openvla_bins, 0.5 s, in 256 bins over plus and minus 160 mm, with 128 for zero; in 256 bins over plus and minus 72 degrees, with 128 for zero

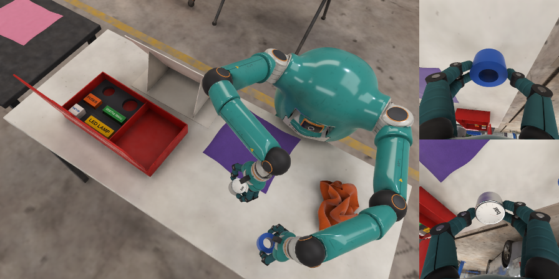R 93 152 906, -33 41 85, 43 87 -25, 43, tips 0 -30 145, 12 31 146, -12 30 146. L 194 343 913, -24 27 93, -56 75 -36, 56, tips 0 37 145, 12 -35 147, -12 -36 146. Base. Camera 1041, 6 -47 -88

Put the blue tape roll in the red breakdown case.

128 128 128 128 128 128 58 128 128 128 128 128 128 128 128 128 152 120 133 126 159 181 83 128 128 128 128 128 128 128 128 128 128 128 128
